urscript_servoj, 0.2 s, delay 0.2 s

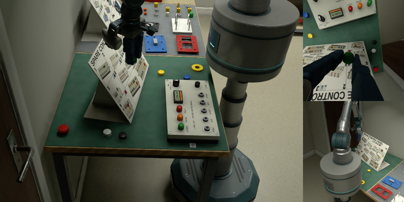R joints -24 43 105 -1 32 62, 527 219 251, 0 -1 -100, 60 80 -1, 28. Torso joints 463. Base. Camera 584 1236 911, -11 -76 -64, -99 10 4
servoj([-0.4193, 0.7498, 1.8275, -0.0134, 0.5631, 1.0792])
rq_move(176)
set_torso([0.463])
set_base([0.000, 0.000, 0.0000])

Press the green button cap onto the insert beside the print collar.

servoj([-0.5836, 0.7787, 1.9706, -0.0032, 0.3904, 1.4172])
rq_move(254)
set_base([0.000, 0.000, -0.0001])
